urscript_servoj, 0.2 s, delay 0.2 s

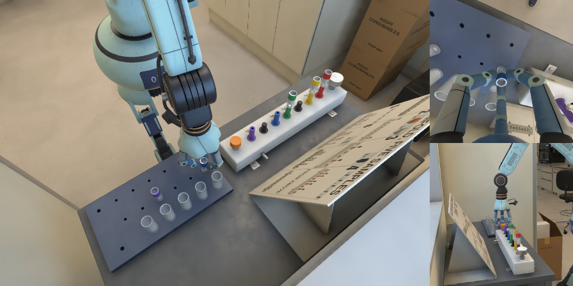R joints 9 33 108 3 32 -92, 456 -78 42, 0 0 -100, 17 99 0, 19, tips 0 -17 147, 16 9 147, -15 8 147. Torso joints 280. Base. Camera 746 -203 592, -48 27 -83, 56 83 -5
servoj([0.1635, 0.5829, 1.8786, 0.0492, 0.5503, -1.6042])
rq_move(221)
set_thumb([0.000, -0.017, 0.147])
set_index([0.016, 0.009, 0.147])
set_middle([-0.015, 0.008, 0.147])
set_torso([0.280])
set_base([0.000, 0.000, 0.0000])

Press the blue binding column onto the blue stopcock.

rq_move(254)
set_thumb([0.000, -0.009, 0.144])
set_index([0.006, 0.003, 0.142])
set_middle([-0.004, 0.003, 0.142])
set_base([0.000, 0.000, -0.0001])
